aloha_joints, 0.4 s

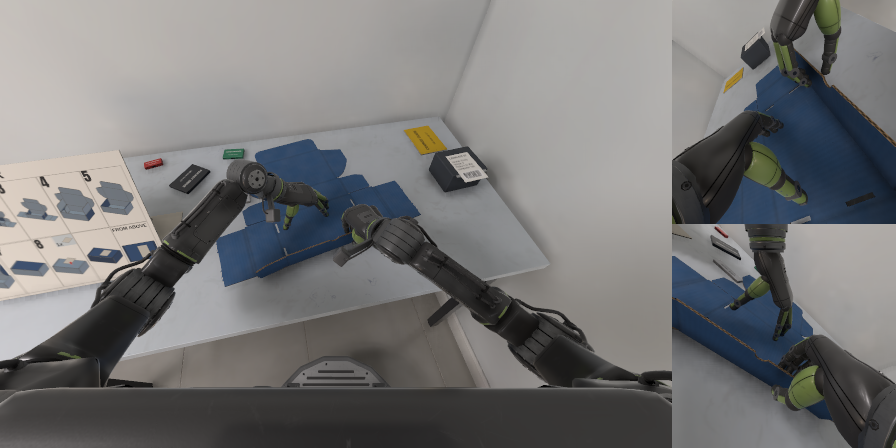R joints 23 26 -50 116 9 -69 36, 447 -41 861, 17 8 -98, 90 39 18, 21, tips 15 28 124, 21 65 125, 4 62 125, -12 61 122, -28 66 109. L joints 37 23 -39 84 60 -69 -34, 515 83 837, 0 0 -100, -42 91 0, 96, tips 15 12 123, 21 -106 124, 4 -107 126, -13 -107 122, -28 -105 102. Torso joints 460. Base. Head 0 55. Camera 95 0 1418, 57 0 -82, 0 -100 0
[0.650, 0.404, -0.682, 1.462, 1.039, -1.212, -0.589, 1.00, 0.015, 0.012, 0.123, 0.021, -0.106, 0.124, 0.004, -0.107, 0.126, -0.013, -0.107, 0.122, -0.028, -0.105, 0.102, 0.408, 0.460, -0.870, 2.033, 0.165, -1.201, 0.628, 0.22, 0.015, 0.028, 0.124, 0.021, 0.065, 0.125, 0.004, 0.062, 0.125, -0.012, 0.061, 0.122, -0.028, 0.066, 0.109, 0.460, 0.000, 0.000, 0.000, 0.000, 0.961]

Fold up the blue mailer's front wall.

[0.650, 0.404, -0.682, 1.463, 1.039, -1.212, -0.589, 1.00, 0.015, 0.012, 0.123, 0.021, -0.106, 0.124, 0.004, -0.106, 0.126, -0.013, -0.106, 0.122, -0.028, -0.105, 0.102, 0.408, 0.460, -0.870, 2.033, 0.165, -1.201, 0.628, 0.08, 0.015, 0.034, 0.124, 0.021, 0.058, 0.125, 0.004, 0.054, 0.125, -0.012, 0.051, 0.122, -0.028, 0.056, 0.109, 0.460, 0.000, 0.000, 0.000, 0.001, 0.961]
